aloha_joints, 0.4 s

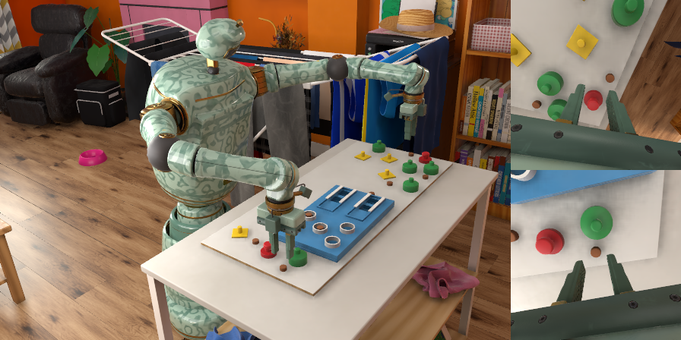R joints 115 46 -106 70 -111 99 -98, 631 -361 68, 0 0 -100, 100 0 0, 33. L joints 115 42 -102 50 134 -109 42, 657 423 105, 0 0 -100, 0 100 0, 33. Torso joints 185. Base. Camera 1222 -1212 786, -55 71 -43, 81 59 -6
[2.001, 0.734, -1.783, 0.869, 2.340, -1.899, 0.732, 0.30, 2.001, 0.796, -1.857, 1.218, -1.940, 1.732, -1.702, 0.30, 0.185, 0.000, 0.000, 0.000]

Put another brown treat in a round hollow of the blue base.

[2.001, 0.732, -1.783, 0.866, 2.340, -1.899, 0.732, 0.30, 1.960, 0.789, -1.851, 1.209, -1.941, 1.692, -1.683, 0.30, 0.185, 0.000, 0.000, 0.000]
